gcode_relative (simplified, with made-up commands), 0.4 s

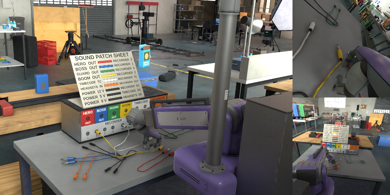R 526 38 19, -7 0 -100, -5 -100 0, 8, tips 17 28 105, 18 67 105, 6 36 86, -9 32 78, -19 32 70. Base. Camera -752 900 751, 81 -52 -28, -53 -85 4

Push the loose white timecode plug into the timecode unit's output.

G91 G1 X21.1 Y-10.9 Z11.0 A-2.2 B-3.4 C-9.3 S8.6
M100 (thumb) 1.1 0.2 -1.0
